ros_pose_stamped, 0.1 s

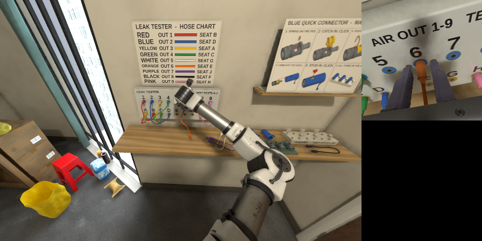R 904 -68 1074, 86 -9 -51, -12 -99 -1, 27. Base. Camera 260 -5 1364, 84 -5 -54, -6 -100 0
pose: {position: {x: 0.9044, y: -0.0680, z: 1.0737}, orientation: {x: 0.867, y: -0.054, z: 0.495, w: 0.024}}
gripper: {position: 0.0272}
base: {forward: 0.0000, left: 0.0000, turn_left: 0.000}

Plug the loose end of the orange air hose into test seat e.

pose: {position: {x: 0.8534, y: -0.0742, z: 1.0916}, orientation: {x: 0.872, y: -0.112, z: 0.476, w: -0.002}}
